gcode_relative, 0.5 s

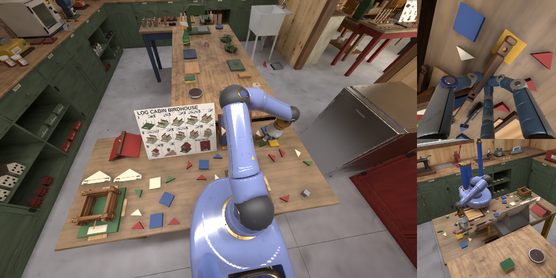R 451 -281 77, 20 0 -98, -98 -2 -20, 9, tips 0 -18 145, 5 8 142, -5 8 142. Base. Head -8 55. Camera 11 140 768, 57 -8 -82, -14 -99 0

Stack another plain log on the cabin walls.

G91 G1 X-43.1 Y80.5 Z-0.5 A0.0 B0.0 C0.0 S19.4
